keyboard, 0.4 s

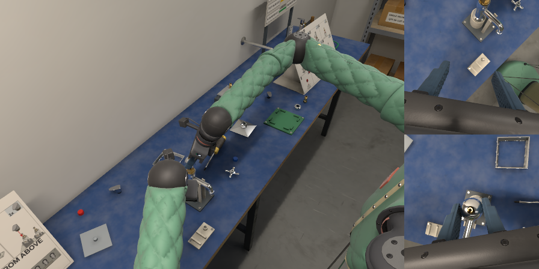R -66 773 699, -43 90 8, 21 1 98, 34. L -85 712 507, 3 91 42, 100 0 -7, 70. Base. Camera 965, -2 68 73, 100 3 0

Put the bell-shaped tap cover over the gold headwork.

R> f3 x4
